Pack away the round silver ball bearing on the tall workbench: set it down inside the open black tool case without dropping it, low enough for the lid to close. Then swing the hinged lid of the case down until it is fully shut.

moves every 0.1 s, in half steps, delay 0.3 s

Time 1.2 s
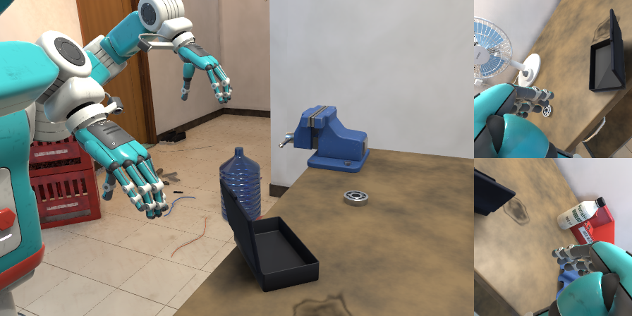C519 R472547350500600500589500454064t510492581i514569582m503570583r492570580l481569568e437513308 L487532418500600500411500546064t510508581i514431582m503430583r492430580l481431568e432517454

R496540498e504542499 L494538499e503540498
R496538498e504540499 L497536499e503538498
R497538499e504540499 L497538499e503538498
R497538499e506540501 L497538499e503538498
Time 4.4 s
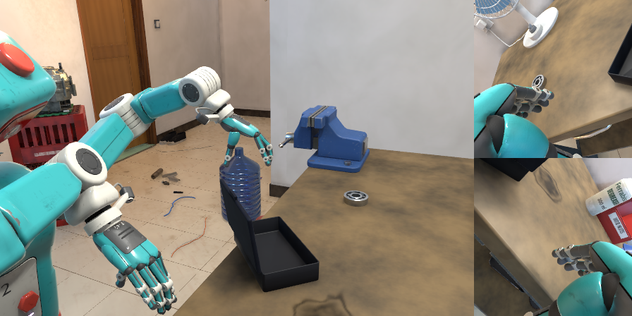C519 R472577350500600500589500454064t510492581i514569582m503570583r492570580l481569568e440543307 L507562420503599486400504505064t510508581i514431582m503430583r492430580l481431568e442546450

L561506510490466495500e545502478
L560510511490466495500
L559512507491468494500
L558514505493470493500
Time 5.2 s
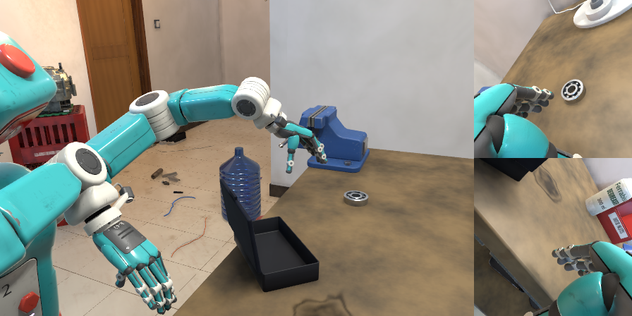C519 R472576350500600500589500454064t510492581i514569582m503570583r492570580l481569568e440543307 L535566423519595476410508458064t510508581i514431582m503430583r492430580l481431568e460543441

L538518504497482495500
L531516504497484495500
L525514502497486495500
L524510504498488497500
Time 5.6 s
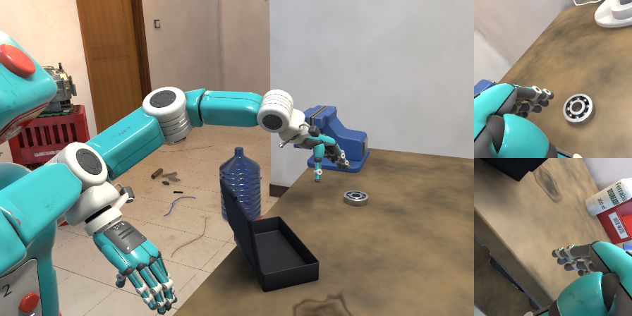C519 R472577350500600500589500454064t510492581i514569582m503570583r492570580l481569568e440543307 L547570424527593476418509443064t510508581i514431582m503430583r492430580l481431568e468541432

L521508503499490496500
L516506502501492497500
L506502498499494498500
L498500497
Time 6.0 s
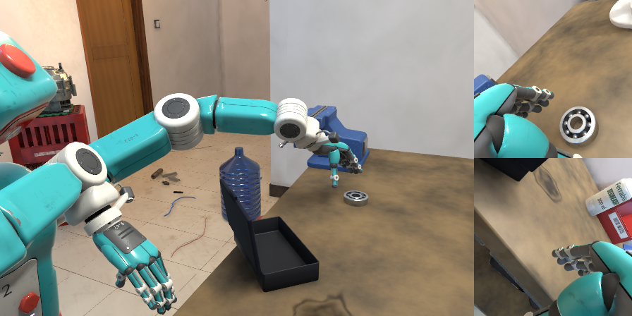C519 R472577350500600500589500454064t510492581i514569582m503570583r492570580l481569568e440543307 L554573425532592477425510435064t510508581i514431582m503430583r492430580l481431568e474543425

hold
hold
L493498500
hold
L494502499
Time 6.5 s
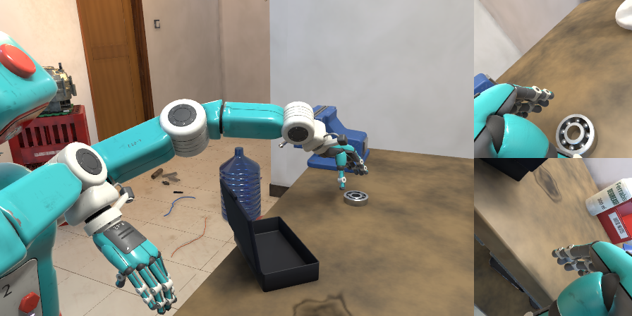C519 R472577350500600500589500454064t510492581i514569582m503570583r492570580l481569568e440543307 L557574425534592478427511432064t510508581i514431582m503430583r492430580l481431568e477545422

L496504501
L498508501
L500512500
L500516500
L500520500
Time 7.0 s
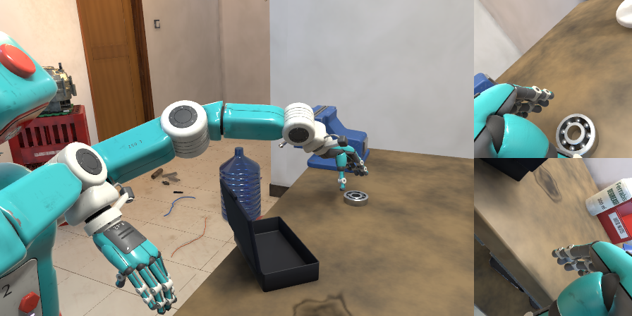C519 R472577350500600500589500454064t510492581i514569582m503570583r492570580l481569568e440543307 L557575426534592478427511433064t510508581i514431582m503430583r492430580l481431568e477545421

L498522501
L498522501
L497518499
L496516498
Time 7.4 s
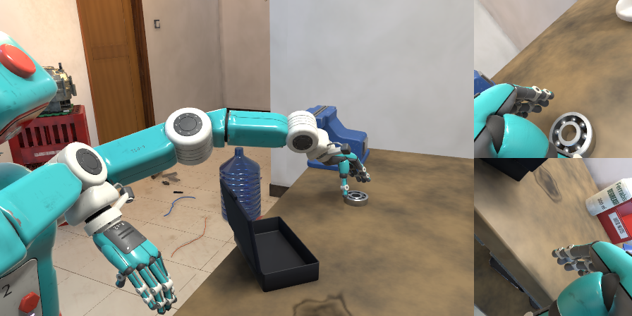C519 R472577350500600500589500454064t510492581i514569582m503570583r492570580l481569568e440543307 L559579426534592478427510432064t510508581i514431582m503430583r492430580l481431568e479548420

L493512497
L493508497
hold
hold
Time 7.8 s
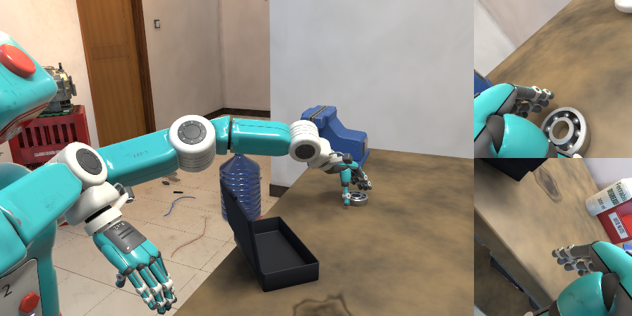C519 R472577350500600500589500454064t510492581i514569582m503570583r492570580l481569568e440543307 L560583426534592478427511433064t510508581i514431582m503430583r492430580l481431568e480551419

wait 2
L490498499t500495501i500504501m500505500r500505500l500504502
Li500505501
L489498498t500494500i500506500m500505500r500505500
Lt500495500i500504500m500505500r500505500
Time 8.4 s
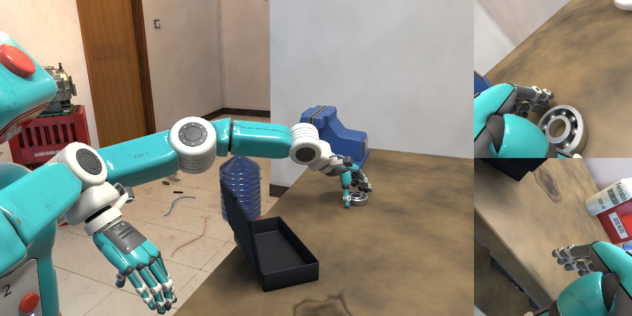C519 R472577350500600500589500454064t510492581i514569582m503570583r492570580l481569568e440543307 L560584426534592478427511433064t510508581i514431582m503430583r492430580l481431568e480552418

Lt500496500i500504500m500505500r500505500l500504502
Lt500495500i500505500m500505500r500505500l500512503
Lt500495500m500505500r500505500l500510502
Lt500495500i500504500m500505500r500505500l500504501
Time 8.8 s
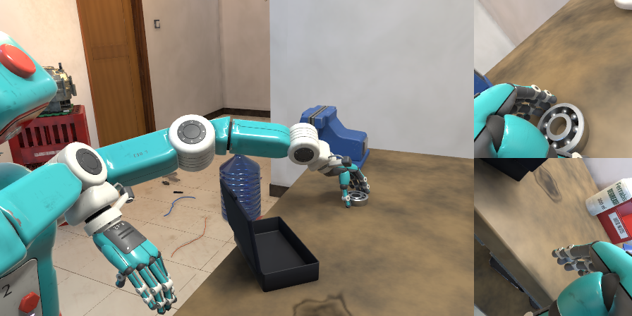C519 R472577350500600500589500454064t510492581i514569582m503570583r492570580l481569568e440543307 L559584426534592478427511433055t510501582i514438583m503436583r492436580l481435570e479551419

Lt499495500i500504500m500505500r500505500l500504500
Lt499500500i500505500m500499500r500505500l500504500
Lt500496500i500501500m500501500l501501500
Lt501486499i500504500m500503499
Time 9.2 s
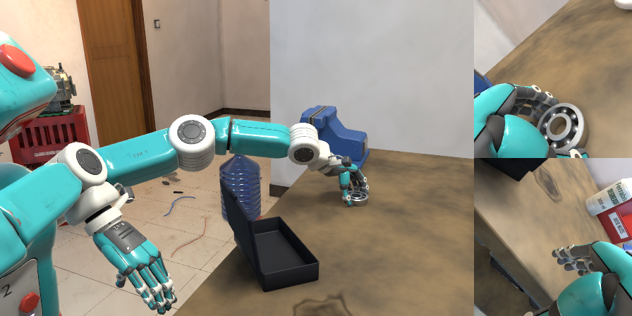C519 R472577350500600500589500454064t510492581i514569582m503570583r492570580l481569568e440543307 L560584426534592478427511433045t510496582i514442583m503442583r492443580l481445572e479551419

Lt501477497i500509499m500506499
Lt501476496i500511499m500506499r500503500
Li499513499m500508499l500501500
Lm500509499l500502500
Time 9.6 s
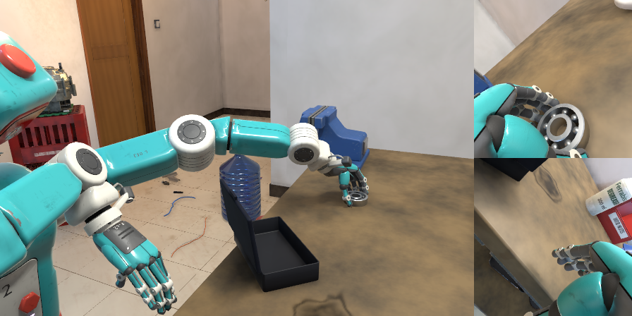C519 R472577350500600500589500454064t510492581i514569582m503570583r492570580l481569568e440543307 L559584426534592478427510433043t510496582i514443583m503443583r492446580l482447572e479551419

Lr501504499
hold
L492496498
L490490499
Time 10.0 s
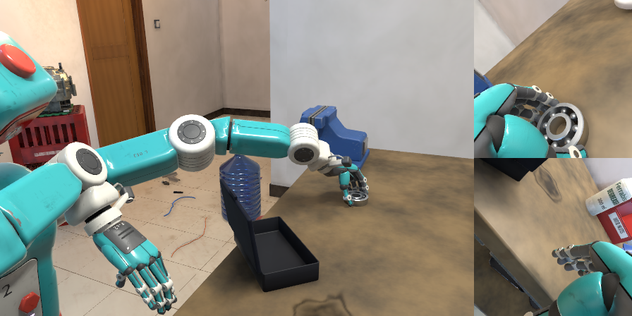C519 R472577350500600500589500454064t510492581i514569582m503570583r492570580l481569568e440543307 L560584426534592478427510433041t511494582i514444583m502443583r491446580l482447572e479551419

L490484499
R497498499 L487478499
L486476497t500477495m501507499r500503500
L482474495
